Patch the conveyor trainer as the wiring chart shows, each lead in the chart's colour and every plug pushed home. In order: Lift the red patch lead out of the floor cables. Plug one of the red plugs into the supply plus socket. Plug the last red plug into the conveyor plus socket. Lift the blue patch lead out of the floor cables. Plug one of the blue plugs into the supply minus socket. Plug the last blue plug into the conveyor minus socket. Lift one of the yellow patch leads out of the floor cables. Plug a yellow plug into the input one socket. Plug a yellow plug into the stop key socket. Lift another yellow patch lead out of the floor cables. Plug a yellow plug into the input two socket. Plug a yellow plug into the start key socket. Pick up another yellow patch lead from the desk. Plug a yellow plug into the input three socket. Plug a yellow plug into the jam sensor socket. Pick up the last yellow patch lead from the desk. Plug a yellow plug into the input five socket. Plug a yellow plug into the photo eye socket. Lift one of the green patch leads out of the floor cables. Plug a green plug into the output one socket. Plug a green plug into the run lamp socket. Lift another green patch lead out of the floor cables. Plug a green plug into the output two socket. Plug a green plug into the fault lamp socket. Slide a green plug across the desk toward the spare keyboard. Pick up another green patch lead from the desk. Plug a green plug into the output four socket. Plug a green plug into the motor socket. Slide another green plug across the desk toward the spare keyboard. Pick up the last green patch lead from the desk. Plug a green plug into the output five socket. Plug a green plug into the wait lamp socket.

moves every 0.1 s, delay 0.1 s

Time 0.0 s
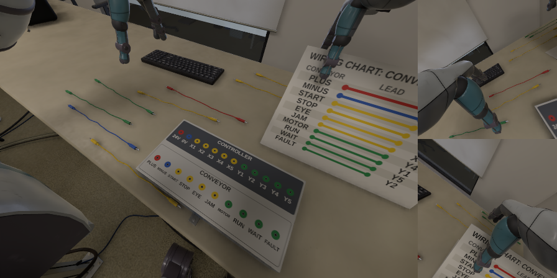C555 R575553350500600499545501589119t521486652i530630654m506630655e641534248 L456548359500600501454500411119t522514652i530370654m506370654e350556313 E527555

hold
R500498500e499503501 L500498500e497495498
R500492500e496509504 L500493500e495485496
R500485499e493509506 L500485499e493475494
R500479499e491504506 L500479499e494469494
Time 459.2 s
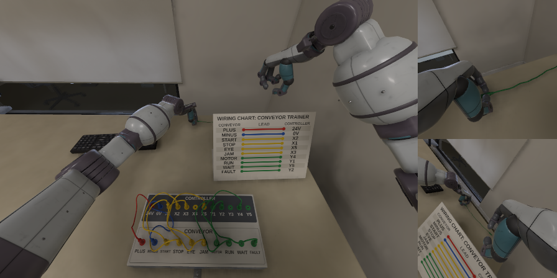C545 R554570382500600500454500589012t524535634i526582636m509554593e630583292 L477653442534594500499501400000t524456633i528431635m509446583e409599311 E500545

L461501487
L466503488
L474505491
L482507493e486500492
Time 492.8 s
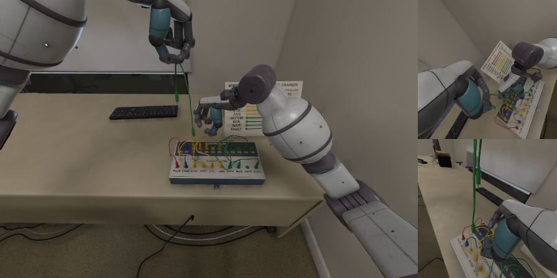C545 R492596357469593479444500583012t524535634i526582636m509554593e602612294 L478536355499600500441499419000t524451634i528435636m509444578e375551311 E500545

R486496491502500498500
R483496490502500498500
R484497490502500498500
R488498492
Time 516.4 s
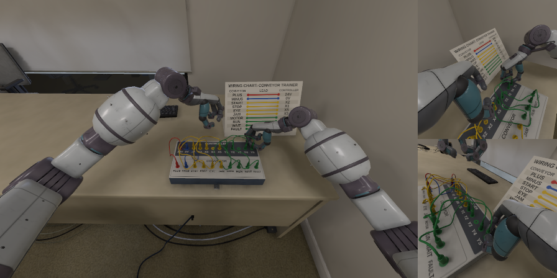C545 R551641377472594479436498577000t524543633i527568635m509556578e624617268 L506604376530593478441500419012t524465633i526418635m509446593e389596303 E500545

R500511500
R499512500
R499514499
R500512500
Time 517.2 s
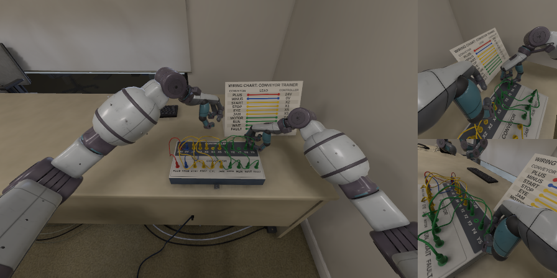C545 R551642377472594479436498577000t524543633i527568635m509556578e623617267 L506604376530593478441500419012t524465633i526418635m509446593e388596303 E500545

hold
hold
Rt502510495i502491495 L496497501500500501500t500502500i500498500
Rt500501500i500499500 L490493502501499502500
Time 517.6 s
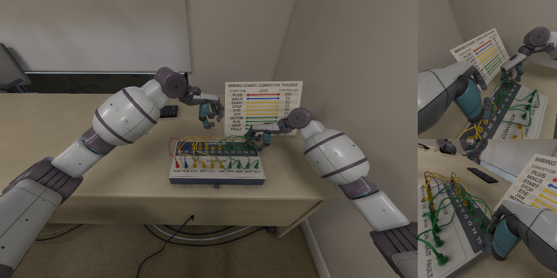C545 R551642377472594479436498577000t523543633i527568635m509556578e623617267 L506604376530593478441500419012t524465633i526418635m509446593e389596303 E500545

Rt500499500i500501500 L481485503503498504500
Rt500499500 L472478504504498506500
R501500500t500499500i500501500 L465470506505498507500
R502497501t500499500i500501500 L460468506505497508500
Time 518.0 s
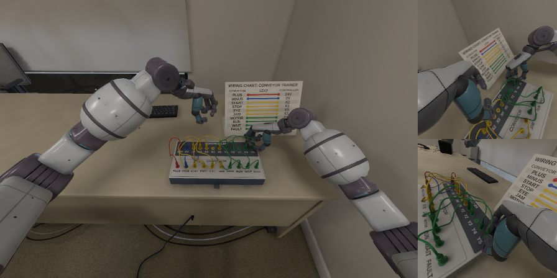C545 R551643377472594479436498577001t523542633i527569635m509556578e624617267 L497597378524596483443500418015t524466633i526416635m509446593e384592303 E500545

R505492503t500495500i499505500m500500501 L458466506505497509500
R508487506t500492500i498512499m500499507 L457465506505497509500
R512483508t501490502i498513500 L458465507505497509500
R515479510t501494500m500500507 L459467507505497509500e481471497
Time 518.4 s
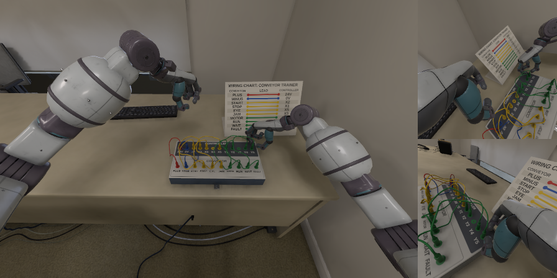C545 R554638379472594479436498577013t523534634i526581635m509555584e625615269 L477581381512599493448500415015t524467633i526416635m509446593e374579302 E500545

R517472511t501498499m500500507 L462470506505497509500
R516465511t500501499m500500507 L466473505504497508500
R513457509 L476481503503498506500
R511450508500500499500 L484487503
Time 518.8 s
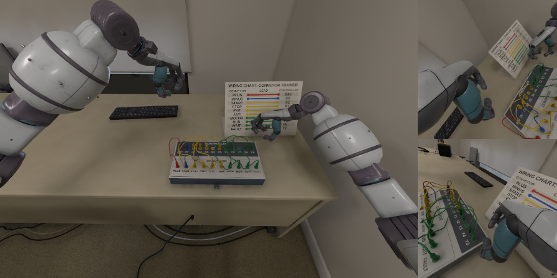C545 R560624383472594479436498577016t524532633i525584635m509555592e627609274 L462570384502600499451500413015t524467633i526416635m509446593e368570301 E500545

R506446505501501498500 L493494501501500502500
R501444502502503496500
R495444499504505493500 L500500500
R491443497506507490500
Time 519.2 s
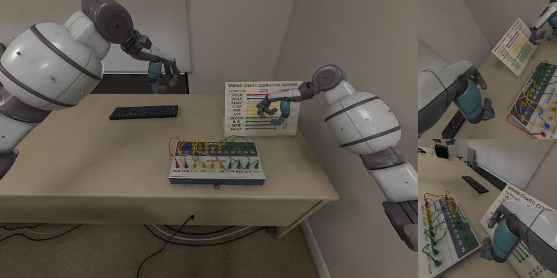C545 R562604385475595482438499579016t524533633i525584635m509555592e628602279 L460569384500600500451500413015t524467633i526416635m509446593e367569300 E500545

R488444495507509488500
R486445495507509487500
R486451495507509488500
R488458496506508490500
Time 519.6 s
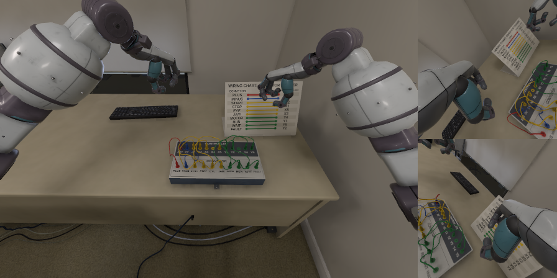C545 R557579383493600495450501587016t524533633i525584635m509555592e630589288 L460569384500600500451500413015t524467633i526416635m509446593e367569301 E500545

R492471497504505493500
R495482499503503496500
R498492500
R500497500500500499500
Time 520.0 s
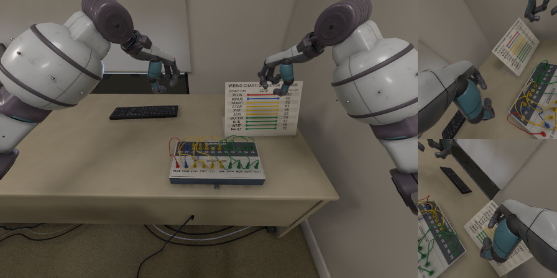C545 R555570383500600500455500589016t524533633i525584635m509555592e629584292 L460569384500600500451500413015t524467633i526416635m509446593e367569301 E500545

hold
hold
hold
hold
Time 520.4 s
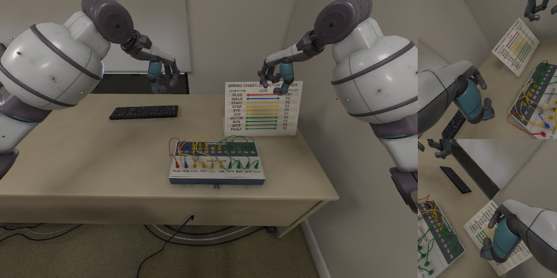C545 R555570382500600500455501589016t524533633i525584635m509555592e629583293 L460569384500600500451500413015t524467633i526416635m509446593e367569301 E500545

hold
hold
hold
hold
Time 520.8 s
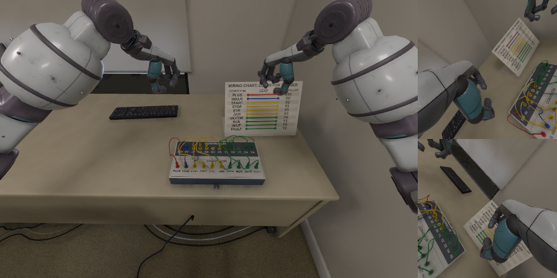C545 R555570382500600500455501589016t524533633i525584635m509555592e629583293 L460569384500600500451500413015t524467633i526416635m509446593e367569301 E500545

hold
hold
hold
hold
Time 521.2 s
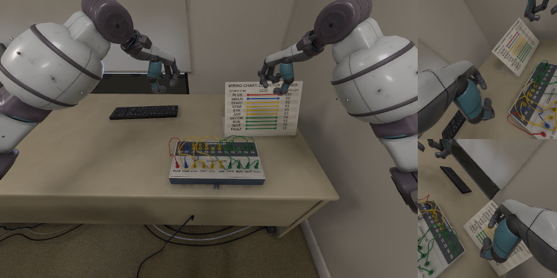C545 R555570382500600500455501589016t524533633i525584635m509555592e629583293 L460569384500600500451500413015t524467633i526416635m509446593e367569301 E500545

done
